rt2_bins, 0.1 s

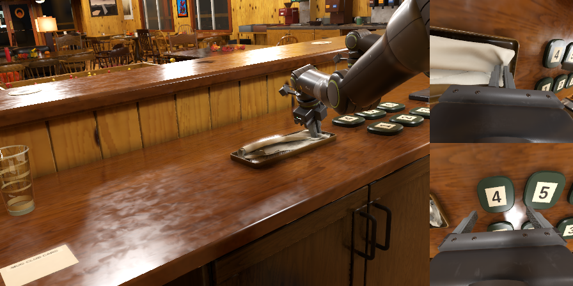R 677 -371 75, 0 0 -100, 0 -100 0, 110. L 661 -144 28, 18 -43 -88, -1 -90 44, 8. Camera -162 820 422, 78 -55 -31, -59 -80 -7

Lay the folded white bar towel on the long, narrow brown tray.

0 128 128 128 128 128 128 0 128 128 128 128 128 128 196
